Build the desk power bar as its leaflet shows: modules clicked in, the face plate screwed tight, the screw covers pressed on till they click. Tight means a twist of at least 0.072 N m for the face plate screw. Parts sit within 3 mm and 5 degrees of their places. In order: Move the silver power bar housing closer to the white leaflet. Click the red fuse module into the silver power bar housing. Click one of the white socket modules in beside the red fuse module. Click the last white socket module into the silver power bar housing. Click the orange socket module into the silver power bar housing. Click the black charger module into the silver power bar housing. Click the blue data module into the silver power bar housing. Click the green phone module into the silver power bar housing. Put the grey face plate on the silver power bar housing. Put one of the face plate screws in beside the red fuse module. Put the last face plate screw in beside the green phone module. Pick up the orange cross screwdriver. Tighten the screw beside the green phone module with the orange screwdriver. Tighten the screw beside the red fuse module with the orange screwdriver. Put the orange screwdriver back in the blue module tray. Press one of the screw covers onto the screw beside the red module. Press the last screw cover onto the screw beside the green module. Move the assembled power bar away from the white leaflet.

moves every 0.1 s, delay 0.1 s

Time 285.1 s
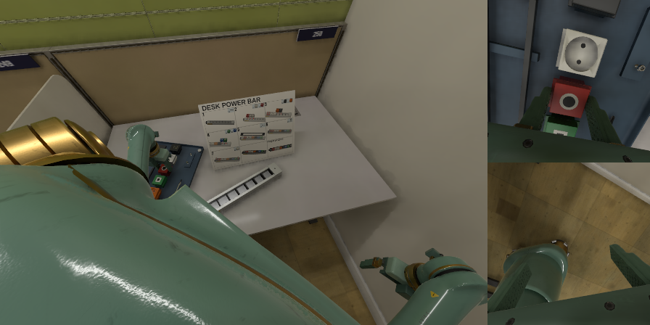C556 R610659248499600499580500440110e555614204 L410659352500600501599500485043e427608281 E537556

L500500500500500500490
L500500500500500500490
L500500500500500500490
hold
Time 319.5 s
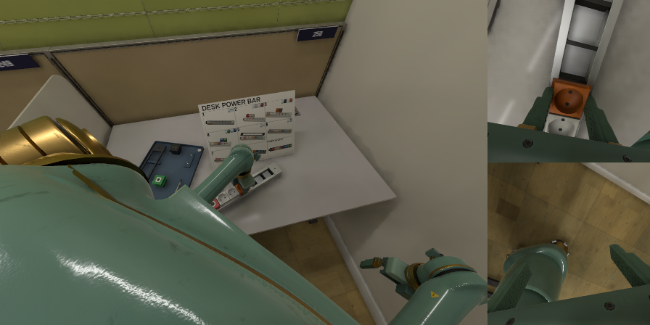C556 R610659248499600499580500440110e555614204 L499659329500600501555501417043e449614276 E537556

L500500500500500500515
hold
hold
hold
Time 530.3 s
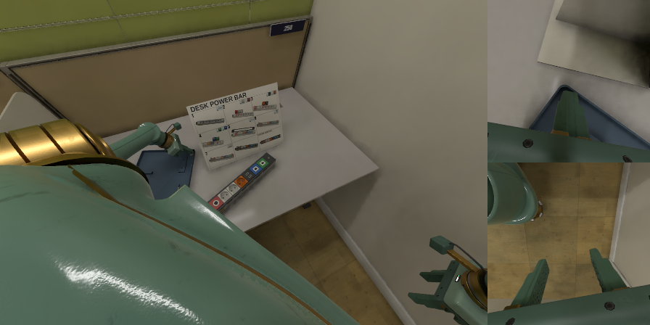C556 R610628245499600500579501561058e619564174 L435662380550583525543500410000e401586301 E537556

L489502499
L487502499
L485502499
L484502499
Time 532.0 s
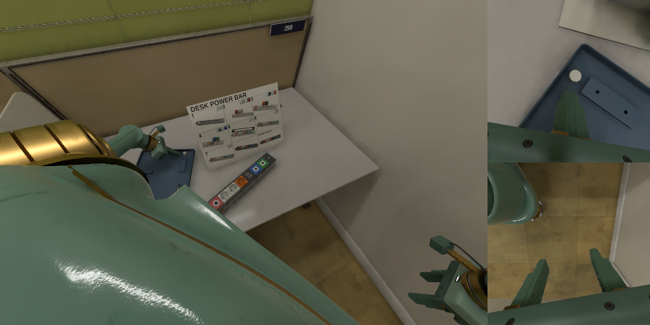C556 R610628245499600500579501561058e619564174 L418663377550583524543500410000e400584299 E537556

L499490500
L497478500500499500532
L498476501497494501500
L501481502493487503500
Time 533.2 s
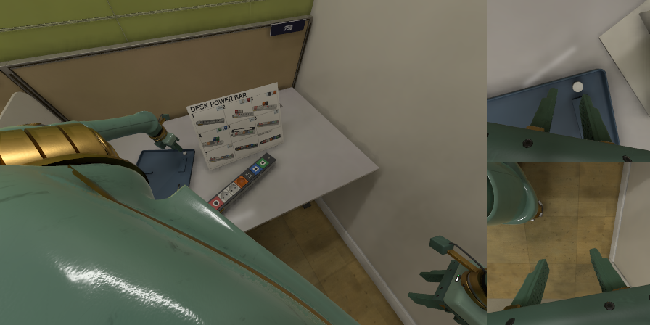C556 R610628245500600500579501561058e619564174 L421655379517597518592491462032e392566307 E537556

L506503500488475506500
L506503500488475507500
L505502500490478506500
L505502499492483504500
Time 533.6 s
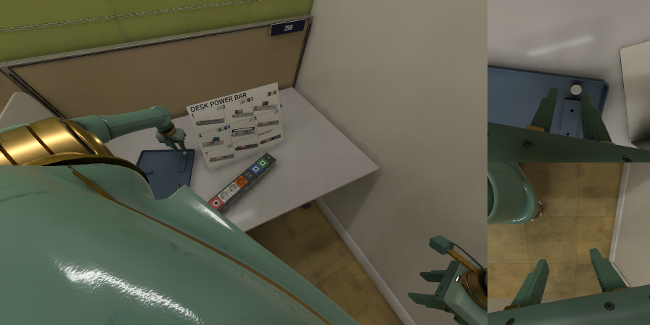C556 R610628245500600500579501561058e619564174 L423657379503600505600497500032e398569314 E537556

L503501499496491502500
L501500499499497501500
hold
hold
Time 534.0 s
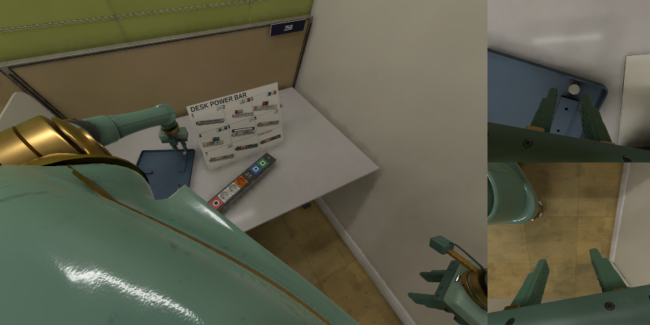C556 R610628245499600500579501561058e619564174 L424657378500600500599500512032e402571317 E537556

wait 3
L499500500
hold
hold
L503505501500502500503
L506511503500504500500
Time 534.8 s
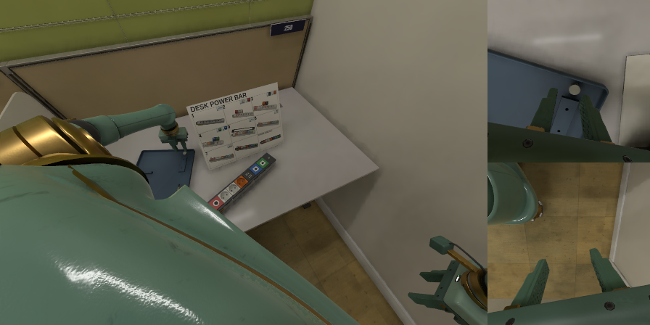C556 R610628245499600500579501561058e619564174 L423657378500600500599500512032e402571317 E537556

L505513503500503500495
L503512501
L501509500
L500507500
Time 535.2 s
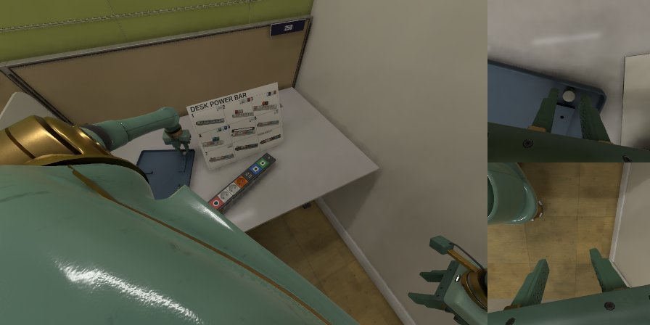C556 R610628245499600500579501561058e619564174 L426663379500600500600500508030e406576317 E537556

L500506500
L500505499
hold
hold
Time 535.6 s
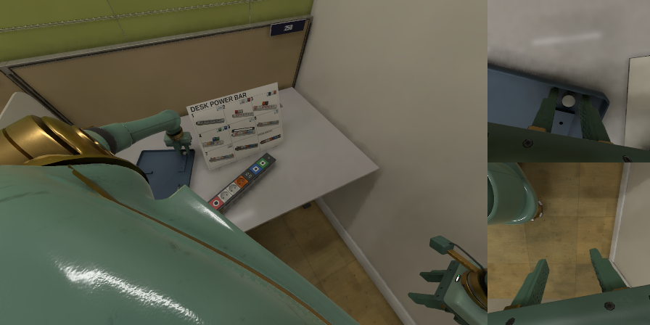C556 R610628245499600500579501561058e619564174 L426665380500600500600500508030e408578317 E537556

hold
L500500500500500500470
hold
L500499500
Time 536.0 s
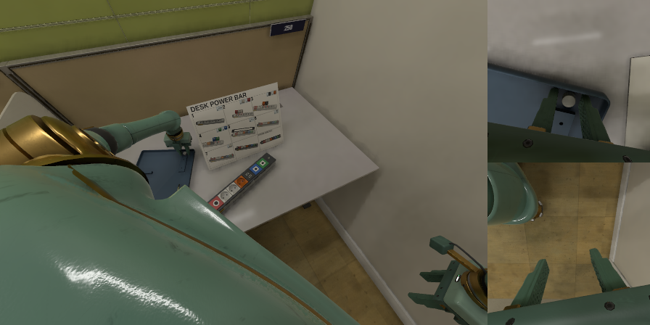C556 R610628245499600500579501561058e619564174 L425666379500600500600500508017e408578317 E537556

hold
hold
hold
L497487499
L496475495500501500500
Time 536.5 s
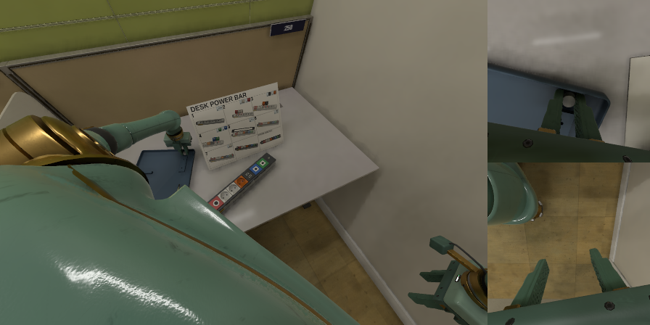C556 R610628245499600500579501561058e619564174 L425665379500600500600500508017e408578317 E537556

L498473482500507500500
L502477467500514500500
L508486456499520499500
L514495451498523499500
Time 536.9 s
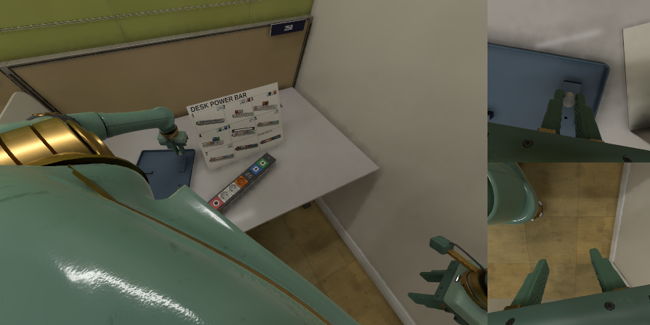C556 R610628245499600500579501561058e619564174 L426655370499600501600501494017e397565315 E537556

L521499451499524499500e490477498
L529498455499523499500
L536498461499520499500
L541498467499517500500
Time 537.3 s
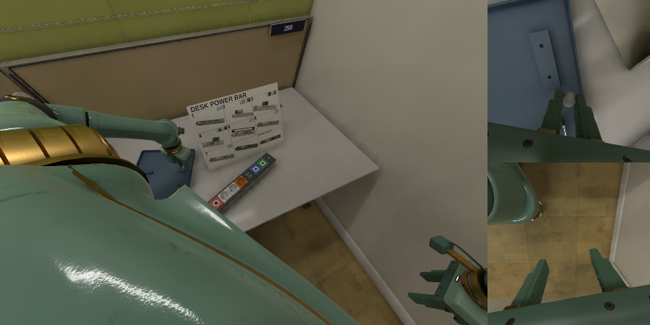C556 R610628245499600500579501561058e619564174 L436654350500600500592500460017e391555314 E537556

L546497474500516500500
L549496482500515499500
L551495490500512499500
L552494497500508500500
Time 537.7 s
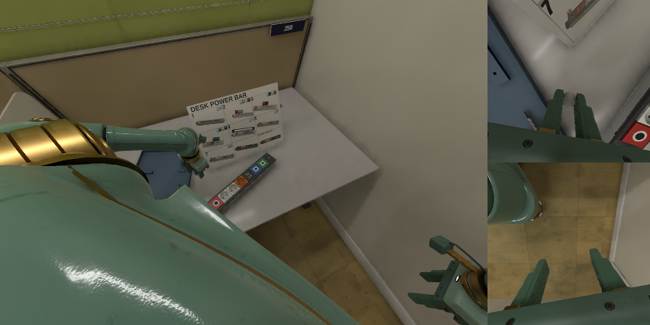C556 R610628245500600500579501561058e619564174 L456653340500600500580500440017e395566312 E537556

L552493505500506500500
L551493510500505500500e541535509
L551493513500505500500e544530511
L550493515500505499500e546523513
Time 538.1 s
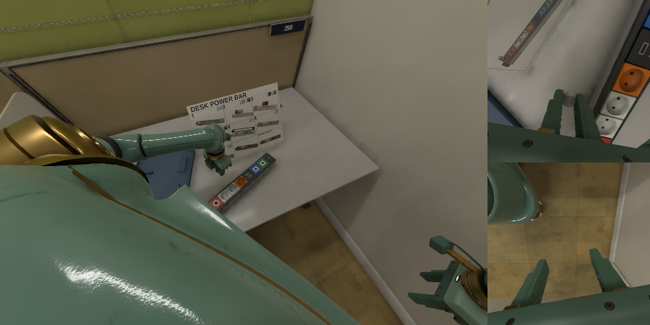C556 R610628245500600500579501561058e619564174 L478650343500600500574500433017e410583315 E537556

L549493517500504499500e547517513
L548494518500503500500
L548495520
L547496523
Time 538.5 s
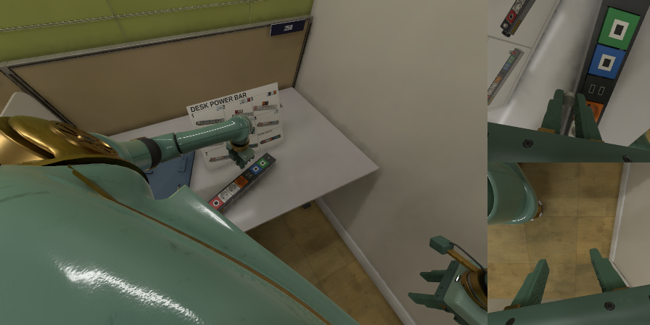C556 R610628245500600500579501561058e619564174 L500647351500600499570500429017e431591321 E537556

L546497524
L545498524501500499500
L543500524
L539504521
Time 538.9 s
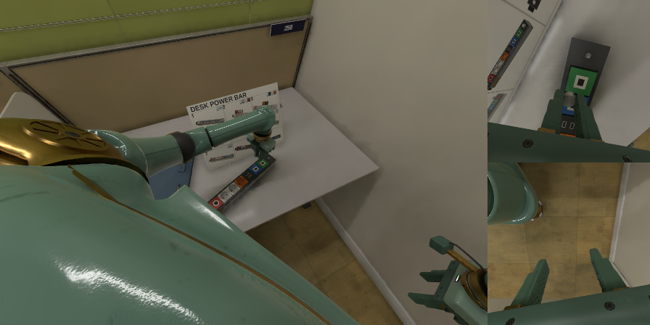C556 R610628245500600500579501561058e619564174 L520646361500600499570499429017e454591326 E537556

L527511515
L515516509
L505513504
hold
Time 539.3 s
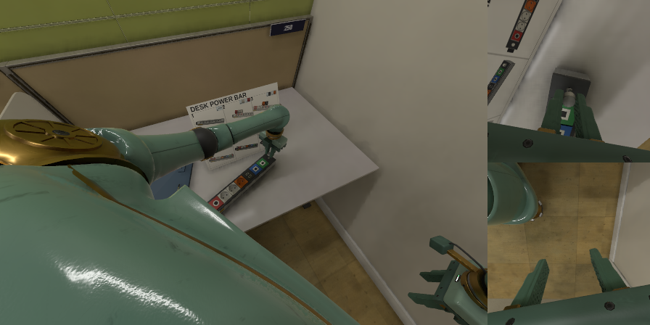C556 R610628245499600500579501561058e619564174 L530651367500600499570500429017e471587326 E537556

hold
hold
hold
hold
L500501499
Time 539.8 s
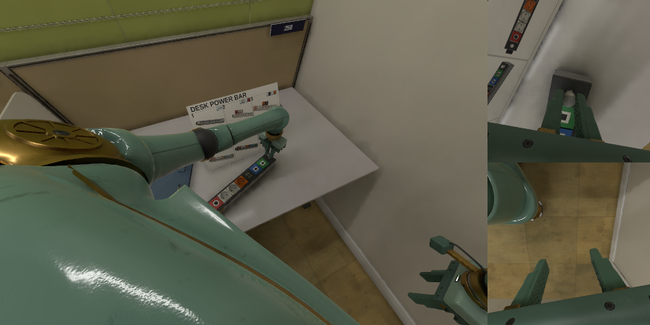C556 R610628245499600500579501561058e619564174 L530652367500600500570500429017e471587326 E537556

L500503498
L500505498
L500505498
L500505498
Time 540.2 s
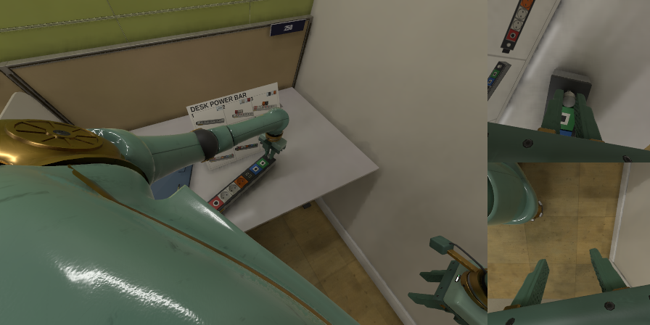C556 R610628245499600500579501561058e619564174 L530653367500600500571500429017e471588326 E537556

L499504499
L499503500
L500503500
L500502500
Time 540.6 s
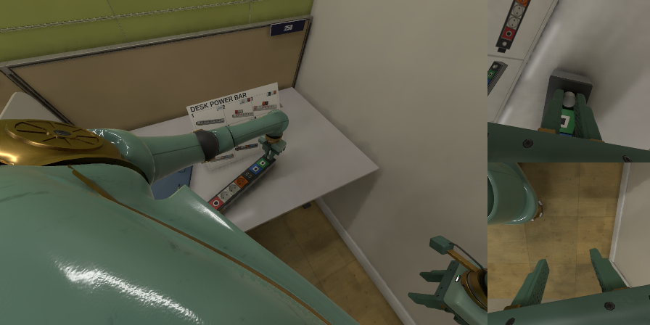C556 R610628245499600500579501561058e619564174 L530655366500600500571500429017e472588325 E537556

L500502500
L500502500
L500502500
L500502500
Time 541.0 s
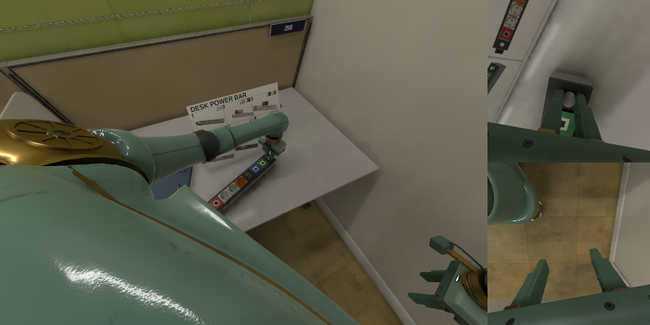C556 R610628245499600500579501561058e619564174 L530656367500600500571500429017e472588325 E537556

L499502499
L500503499
L500504499
L500500500
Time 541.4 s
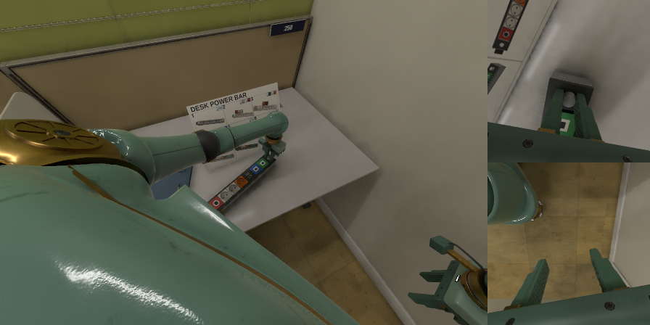C556 R610628245499600500579501561058e619564174 L530657367500600500571500429017e473588325 E537556

hold
hold
hold
hold
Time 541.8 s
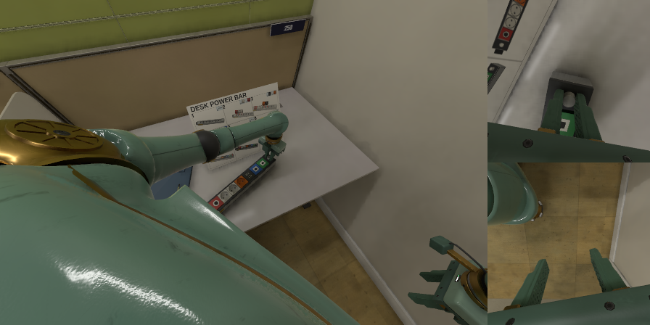C556 R610628245499600500579501561058e619564174 L530657367500600500571500429017e473588325 E537556

hold
L500500499500500500515
L500500499500500500512
hold
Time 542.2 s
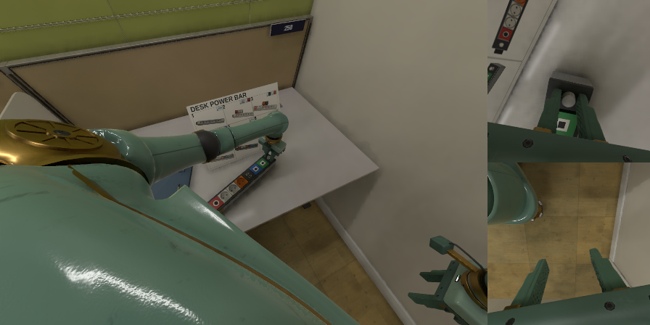C556 R610628245499600500579501561058e619564174 L530657366500600500571500429030e473588325 E537556

hold
hold
L499492500
L499480500500500500540
L493475494500500500540
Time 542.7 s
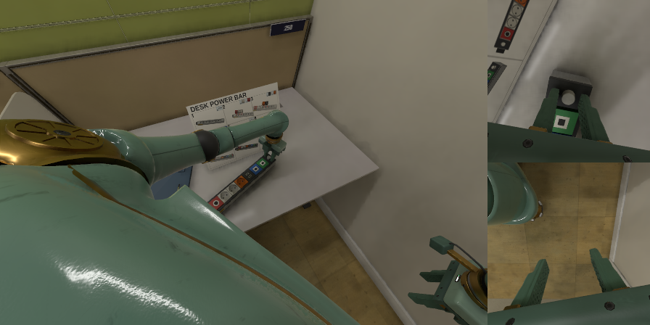C556 R610628245499600500579501561058e619564174 L530654366500600500571500429029e472588325 E537556

L484476485500500500540
L474484476500500500517
L467495469
L464502465
